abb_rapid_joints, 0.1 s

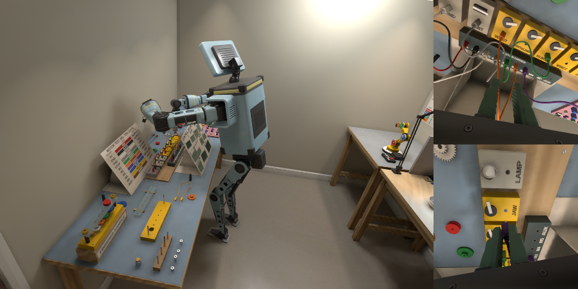R joints 86 1 -81 60 81 -82 -70, 511 52 113, -14 20 -97, -81 -59 -1, 11. L joints 93 47 -81 87 106 -102 -107, 442 268 205, -44 -19 -88, 51 -85 -8, 21. Torso joints 476. Base. Camera -579 1449 995, 39 -78 -49, -87 -49 8
T_ROB_R: MoveAbsJ [86.1,1.5,-80.6,59.5,80.8,-81.5,-70.4], vmax, fine, tool0;
T_ROB_R: g_MoveTo 11.0;
T_ROB_L: MoveAbsJ [92.9,47.4,-80.7,87.1,106.1,-101.5,-106.6], vmax, fine, tool0;
T_ROB_L: g_MoveTo 21.0;
Set_torso [476.4];
Set_base [0.0,0.0,0.0];

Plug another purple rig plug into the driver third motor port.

T_ROB_R: MoveAbsJ [84.6,0.4,-81.0,57.6,79.8,-80.0,-71.1], vmax, fine, tool0;
T_ROB_R: g_MoveTo 0.0;
T_ROB_L: MoveAbsJ [92.8,47.3,-80.8,86.9,106.1,-101.5,-106.7], vmax, fine, tool0;
